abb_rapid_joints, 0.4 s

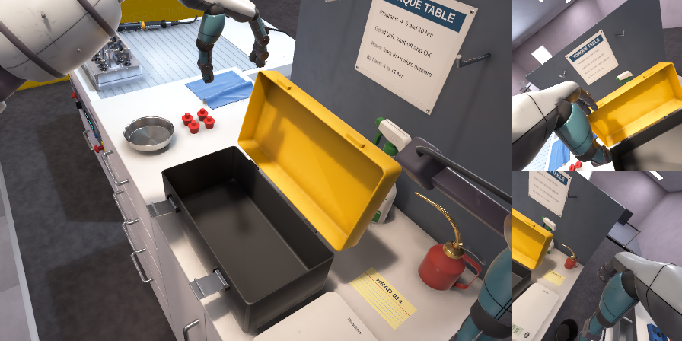R joints 153 16 -64 97 -95 114 -101, 593 98 420, 0 0 -100, 100 0 0, 119, tips 21 -13 152, 30 130 154, 6 130 155. L joints 31 112 30 78 109 -77 0, 643 661 404, 10 0 -100, -100 0 -10, 89, tips 22 -3 153, 30 -112 155, 6 -113 154. Torso joints 330. Camera 310 100 736, 43 60 -68, 84 -54 6
T_ROB_R: MoveAbsJ [153.1,16.0,-64.5,97.3,-95.0,114.0,-101.4], vmax, fine, tool0;
T_ROB_R: g_MoveTo 119.0;
T_ROB_R: Set_thumb [21.3,-13.4,152.0];
T_ROB_R: Set_index [30.0,129.5,153.6];
T_ROB_R: Set_middle [5.7,130.2,154.5];
T_ROB_L: MoveAbsJ [31.4,112.1,30.1,78.4,109.2,-77.2,-0.3], vmax, fine, tool0;
T_ROB_L: g_MoveTo 89.2;
T_ROB_L: Set_thumb [21.6,-2.9,153.2];
T_ROB_L: Set_index [29.8,-112.2,154.9];
T_ROB_L: Set_middle [5.9,-112.7,154.4];
Set_torso [330.0];

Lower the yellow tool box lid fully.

T_ROB_L: MoveAbsJ [19.1,115.5,33.3,73.1,112.1,-62.3,-2.6], vmax, fine, tool0;
T_ROB_L: g_MoveTo 78.2;
T_ROB_L: Set_thumb [21.7,-12.3,153.2];
T_ROB_L: Set_index [29.8,-106.6,154.9];
T_ROB_L: Set_middle [6.0,-108.2,154.4];
